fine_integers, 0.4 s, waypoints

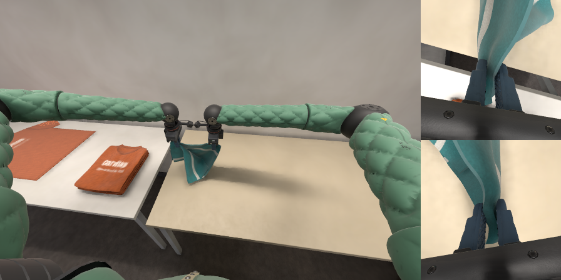R 690 67 225, 12 0 -99, 99 4 12, 15. L 681 264 225, 12 0 -99, -99 -2 -12, 12. Base. Camera 149 15 744, 75 10 -66, 13 -99 0
69014,6746,22516,21136,21986,1231,1456,68124,26406,22529,-21882,21363,-1347,1212,0,0,0

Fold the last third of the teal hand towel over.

69821,5239,22916,19912,23212,1011,752,66340,24655,23029,-23162,20164,-1265,657,-14,53,9
